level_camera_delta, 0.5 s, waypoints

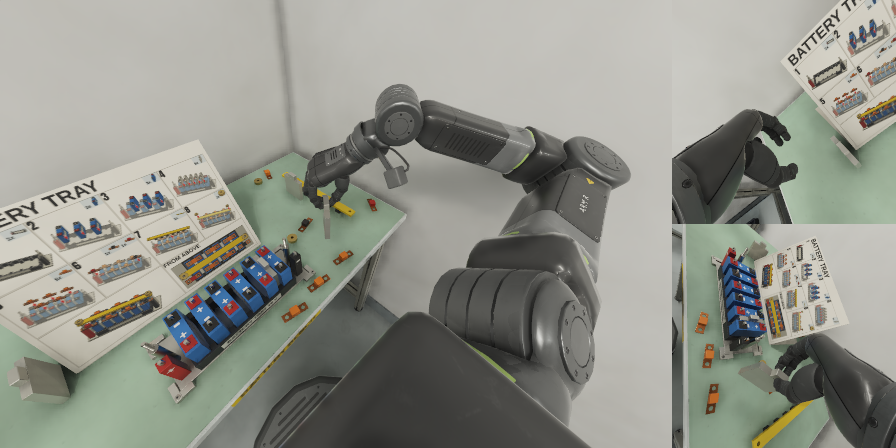R -7 334 369, -3 98 21, -99 0 -12, 7, tips 15 36 124, 23 58 125, 6 58 125, -10 43 56, -22 42 51. L -542 315 13, 0 100 0, 67 0 -75, 36, tips 15 -21 124, 24 -72 125, 6 -72 126, -10 -40 66, -21 -39 59. Base. Head -42 45. Camera 532, 3 74 67, 100 -4 0

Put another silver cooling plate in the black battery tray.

R370461400499432501493t501519493i498490496m500491496r500500500l500500500 L499500500t500500500i500500501m500500500r500500500l501500500 B500500500 E501500
